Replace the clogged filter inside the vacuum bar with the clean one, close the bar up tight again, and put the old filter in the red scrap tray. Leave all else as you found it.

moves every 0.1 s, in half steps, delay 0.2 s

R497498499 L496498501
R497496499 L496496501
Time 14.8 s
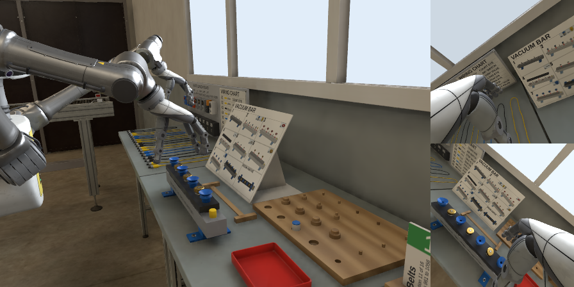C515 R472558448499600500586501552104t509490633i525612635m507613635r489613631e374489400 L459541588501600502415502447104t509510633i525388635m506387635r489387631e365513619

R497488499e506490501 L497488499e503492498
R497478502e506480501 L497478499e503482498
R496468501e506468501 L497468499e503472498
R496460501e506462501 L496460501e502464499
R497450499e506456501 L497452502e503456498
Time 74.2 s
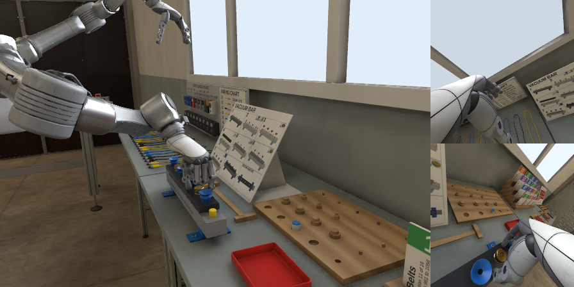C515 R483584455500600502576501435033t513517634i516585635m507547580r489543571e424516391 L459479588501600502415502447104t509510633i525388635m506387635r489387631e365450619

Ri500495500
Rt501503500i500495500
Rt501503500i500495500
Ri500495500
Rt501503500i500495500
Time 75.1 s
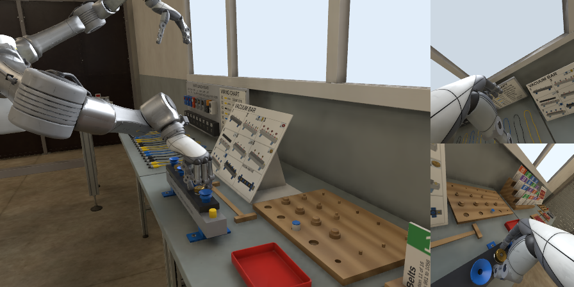C515 R483584455500600502576501435020t514524634i517573636m507547580r489543571e424516391 L459479588501600502415502447104t509510633i525388635m506387635r489387631e365450619

Rt501504500i500499499
Rt501506500
Rt501506500
Ri500501500
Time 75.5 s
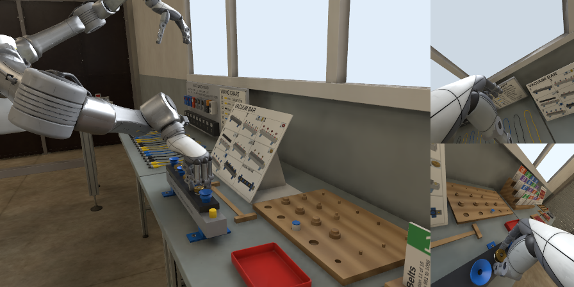C515 R483584455500600502576501435014t515528634i517571635m507547580r489543571e424516391 L459479588501600502415502447104t509510633i525388635m506387635r489387631e365450619

Rt500503499i500498500
Rt500506498i500493499m500500498r500500498
Rt501511496i501489497m500500496r500500497
Rt501510497r500500497
Rt501511497i502489497m500500497r500500497
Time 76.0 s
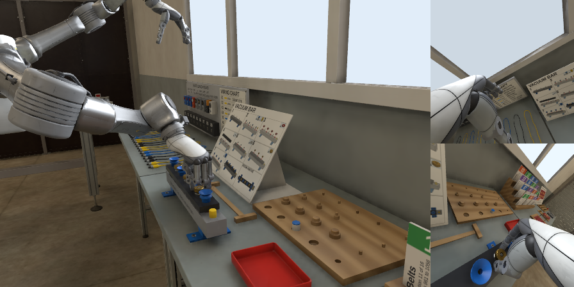C515 R483584455500600502576501435011t515532634i516571635m507547578r489543570e424516391 L459479588501600502415502447104t509510633i525388635m506387635r489387631e365450619

Rt501511497m500500497r500500497
Rt501511497m500500497r500500497
Rt501511497m500500497r500500497
Rt501511497m500500497r500501497
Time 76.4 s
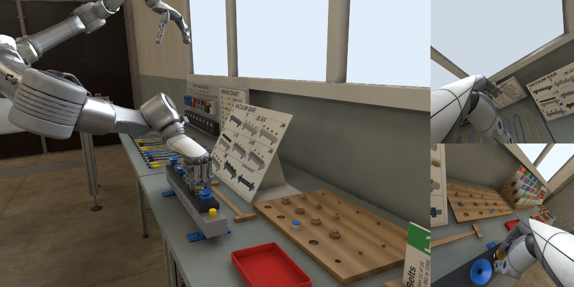C515 R483584455500600502576501435011t516532634i517570635m507547574r489543566e424516391 L459479588501600502415502447104t509510633i525388635m506387635r489387631e365450619

hold
Rt501511497m500500497r500501497
hold
hold
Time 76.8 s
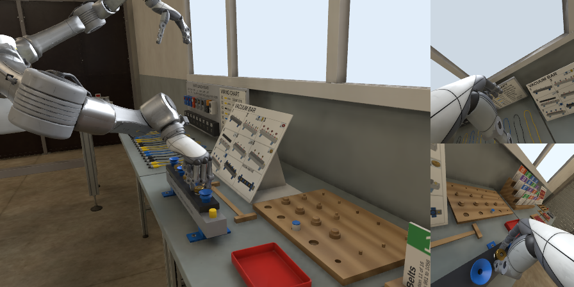C515 R483584455500600502576501435011t516532634i517570635m507547571r489544563e424516391 L459479588501600502415502447104t509510633i525388635m506387635r489387631e365450619

Rt501511497m500501498r500502499
hold
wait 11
R498496501500488500500
R498496501500466500500
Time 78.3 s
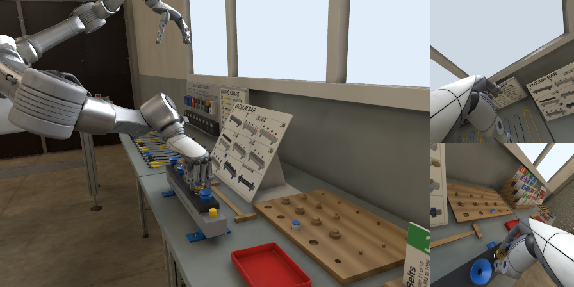C515 R483584455500600502576501435011t516532634i517570635m507548568r489547560e424516391 L459479588501600502415502447104t509510633i525388635m506387635r489387631e365450619

R497496499502448499500
R497496499502442499500t501512497
R497496499502442499500t501512497
R497496499502444499500t501511497
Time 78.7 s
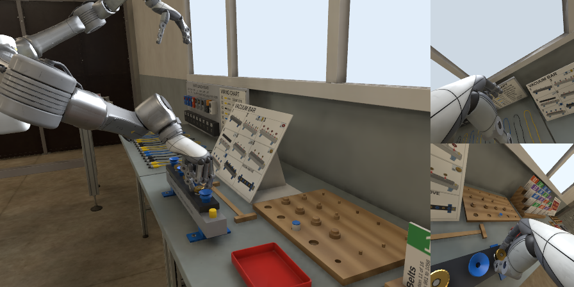C515 R483584455500600501592501462011t515532634i517570635m507548568r489547560e420508386 L459479588501600502415502447104t509510633i525388635m506387635r489387631e365450619

R497496499502446499500t501511497
R498496501502448499500t501511497
R498496501500448500500t501511497
R497496499500446500500t501512497
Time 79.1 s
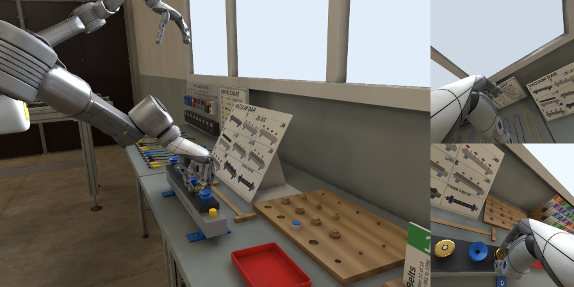C515 R483584455499600501600501499011t515532634i517570635m507548568r489547560e416496383 L459479588501600502415502447104t509510633i525388635m506387635r489387631e365450619

R497496499502448499500t501512497
R497496499503464501500t501512497
R497496499503484501500t501512497
Rt501511497
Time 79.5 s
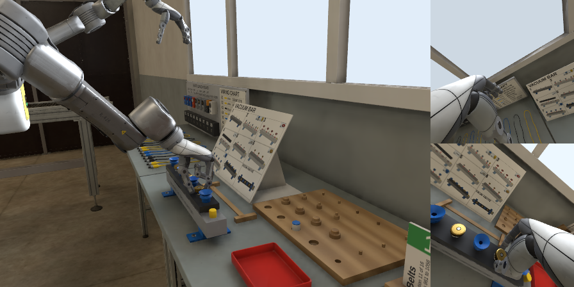C515 R483584455499600501595501532011t515532634i517570635m507548568r489547560e415487383 L459479588501600502415502447104t509510633i525388635m506387635r489387631e365450619

Rt501512497
R496498501500500500500t501512497
R496496501t501512497
Rt501512497
R497494499t501511497
Rt501511497
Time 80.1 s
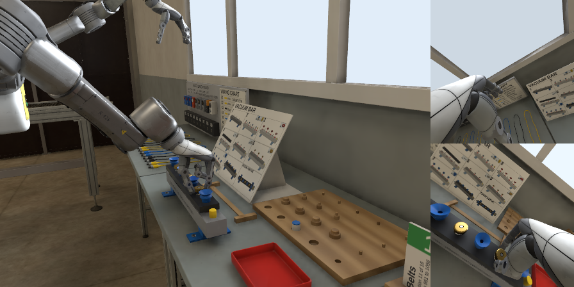C515 R483584455499600501594501534011t516532634i517570635m507548568r489547560e415487383 L459479588501600502415502447104t509510633i525388635m506387635r489387631e365450619

Rt501511497
R496496501t501511497
Rt501511497
Rt501511497
Rt501511497
Rt501511497
Rt501511497
Rt501511497
Rt501511497
Rt501511497
hold
hold
R497498499
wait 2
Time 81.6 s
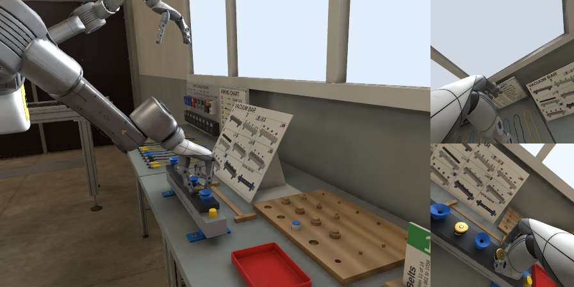C515 R483584455499600501594501534011t516532634i517570635m507548568r489547560e415487383 L459479588501600502415502447104t509510633i525388635m506387635r489387631e365450619

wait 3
Rt500506499i500494499
Rt500501500i500499500
Rt500499500i500501500
hold
Rt500499500i500501500
Ri500501500
Rt499496500i500504500
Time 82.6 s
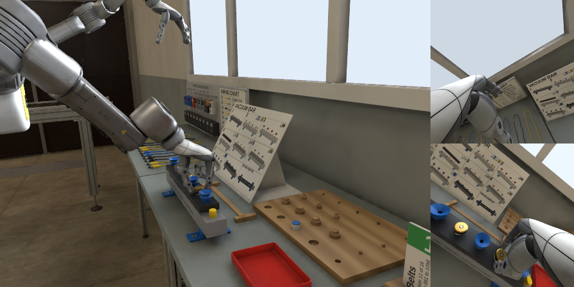C515 R483584455499600501594501534015t515530634i517572635m507548568r489547560e415487383 L459479588501600502415502447104t509510633i525388635m506387635r489387631e365450619

Rt499491500i500508500m500499505r500498505
Rt498488500i500512500m500499506
Rm500500506r500499506
Rm500500507r500499506
Rm500500506r500499505
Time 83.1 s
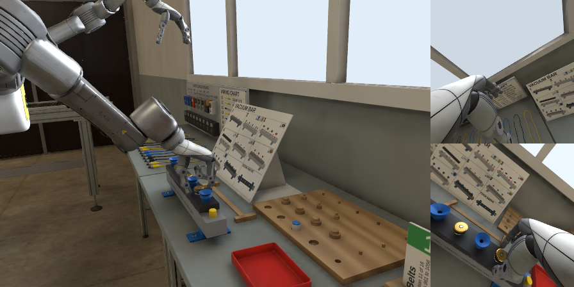C515 R483584455499600501594501534031t513519634i517584635m507547573r489545566e415487383 L459479588501600502415502447104t509510633i525388635m506387635r489387631e365450619

hold
Rm500500502r500500502
Rr500500501
hold
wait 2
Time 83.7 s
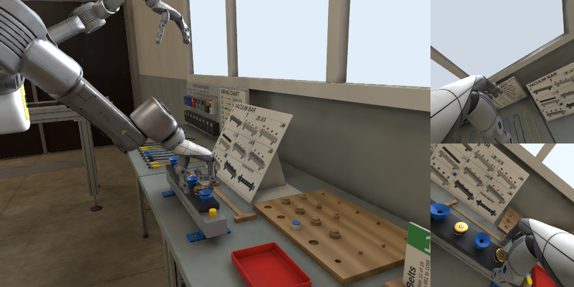C515 R483584455499600501594501534033t513517634i517585635m507547580r489544571e415487383 L459479588501600502415502447104t509510633i525388635m506387635r489387631e365450619

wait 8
R497498499500510500500
R497498499500528500500
R496498501500544500500
R497496502499550498500
R497496502499552498500
